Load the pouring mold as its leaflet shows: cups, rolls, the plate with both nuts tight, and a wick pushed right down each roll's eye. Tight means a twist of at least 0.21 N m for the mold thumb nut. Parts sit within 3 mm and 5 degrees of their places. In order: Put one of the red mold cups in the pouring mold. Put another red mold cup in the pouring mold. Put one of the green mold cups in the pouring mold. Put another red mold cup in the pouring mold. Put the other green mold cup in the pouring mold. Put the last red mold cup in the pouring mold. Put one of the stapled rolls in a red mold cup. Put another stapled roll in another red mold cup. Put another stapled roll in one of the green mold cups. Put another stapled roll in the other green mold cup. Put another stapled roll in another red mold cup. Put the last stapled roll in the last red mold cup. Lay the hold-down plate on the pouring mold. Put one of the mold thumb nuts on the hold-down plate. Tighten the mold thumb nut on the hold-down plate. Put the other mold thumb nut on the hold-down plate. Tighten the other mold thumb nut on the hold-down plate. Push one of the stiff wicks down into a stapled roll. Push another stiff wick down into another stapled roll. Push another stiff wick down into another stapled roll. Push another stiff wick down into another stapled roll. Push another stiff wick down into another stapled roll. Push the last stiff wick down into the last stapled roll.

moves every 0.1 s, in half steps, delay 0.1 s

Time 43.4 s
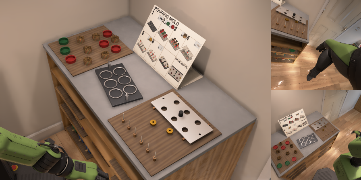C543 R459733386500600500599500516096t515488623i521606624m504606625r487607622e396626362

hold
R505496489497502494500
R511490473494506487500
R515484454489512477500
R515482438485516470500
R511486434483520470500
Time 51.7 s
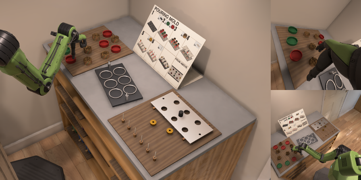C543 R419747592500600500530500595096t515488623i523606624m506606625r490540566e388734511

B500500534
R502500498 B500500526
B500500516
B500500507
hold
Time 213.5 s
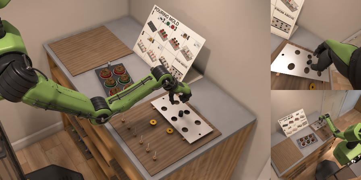C543 R548745495500600500593500537034t515522624i523571626m506571625r490540566e463716453

R527554505
R516532502
hold
R500498500
hold
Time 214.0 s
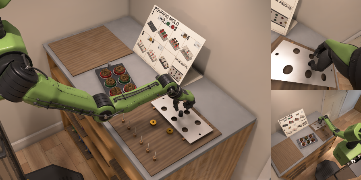C543 R553757496500600500593500536034t515522624i523571626m506571625r490540566e466713454

hold
R500518498
R500538498
R500546498
R500538500
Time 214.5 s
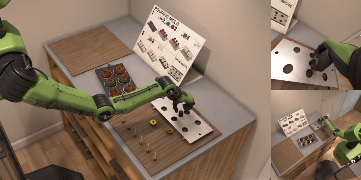C543 R553760495500600500593500536034t515522624i523571626m506571625r490540566e465714453

R500522500
R500508500
hold
Rt500504500i500494499m500496500
Rm500495500
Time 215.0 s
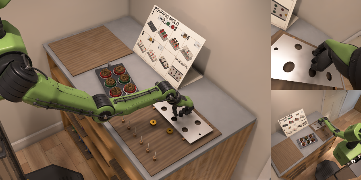C543 R553766495500600500593500536034t515522624i523571626m506571625r490540566e465714454

Rt500504500i500494500m500495500
Rt500504500i500496500m500495500
Ri500496500m500495500
Rt500503500i500495500m500495500
Rt500504500i500495500m500495500
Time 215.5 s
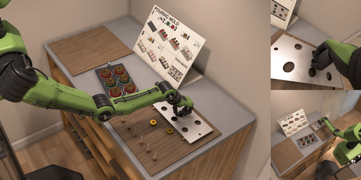C543 R553766495500600500593500536020t515528624i523563625m506564625r490540566e465714453

Rt500499500i500495500m500495500
Rt499500500i500499500m500499500
R498500500t500505499i500498499m500498499r500500499
Rt501512497i499497498m500497497r500500497
Rt501515496i499495498m500494497
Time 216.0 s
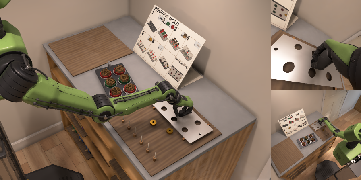C543 R553766495500600500593500536016t515528624i524559625m506561626r490540565e465714453

Rt501513496r500500497
Rt501512497i499494499m500493498r500500497
Ri499494498
Rr500500497
Rm499493497r500501497
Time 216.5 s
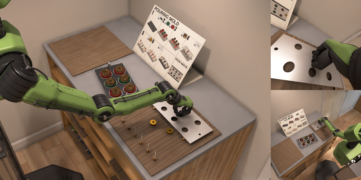C543 R553766495500600500593500536014t515530624i524558625m507560626r490540561e465714453

R500496500
R500482500r500501497
R500462500
R500440500
R498424498500502500500r500501499
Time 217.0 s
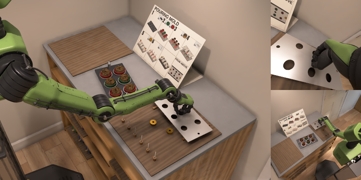C543 R553761495500600500593500536014t516530624i524558625m506560625r490542556e465714453

R494416485500504500500
R486422467500508500500
R475450440500516500500
R465476417500522502500
R459492404500526502500
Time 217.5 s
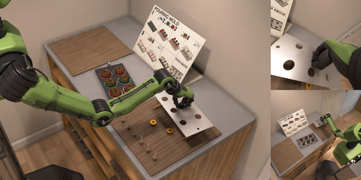C543 R549744486500600500596500528014t516530624i524558625m506560625r490543556e464717449

R459496402500528500500
R459500402500530500500
R461500402500532502500
R461498402500536502500
R461498402500538502500
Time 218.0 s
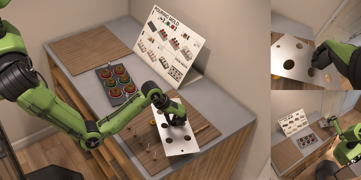C543 R539744460500600500600500500014t516530624i524558625m506560625r490543556e456727431

R459498400498540500500
R459498400498542500500
R461498404500546500500
R464498411500548502500
R470498425498542502500
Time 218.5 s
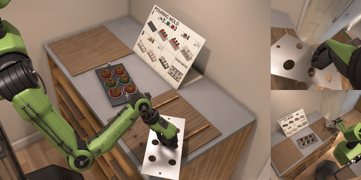C543 R528744435501600501593500462014t516530624i524558625m506560625r490543556e449728409

R475498440498534500500
R486498465498520500500
R495498489500508500500
hold
hold
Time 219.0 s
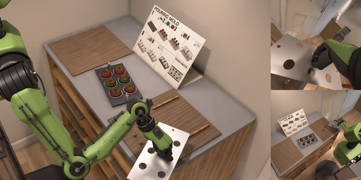C543 R524744425500600500583500444014t516530624i524558625m506560625r490543556e447726400

R500496500
R500490500e502492502
R500478500e502480502
R498466500e500468500
R498454500e502458500
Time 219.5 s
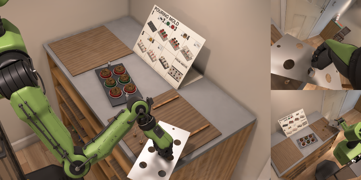C543 R524741425500600500583500444014t516530624i524558625m506560625r490543556e448724400

R498446500e504454502
R500442500e506452503
R500446500e504454502
R498454500e502456502
R498456500e500458502
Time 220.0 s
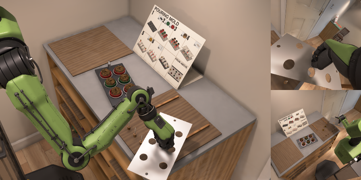C543 R524727425501600500583499444014t516530624i524558625m506560625r490543556e448712400

R498458500e500458502
R498454500e502456502
R498454500e502456502
R500454500e502456502
R500452500e502456502
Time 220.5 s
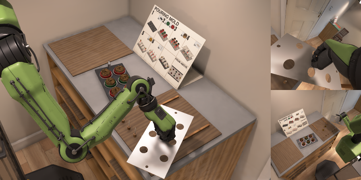C543 R524716425500600500583500444014t516530624i524558625m506560625r490543556e448701400

R498452500e502456502
R498460500t499512497i499496499r500501500e498458500
R498472500e496464500
R498486500
hold
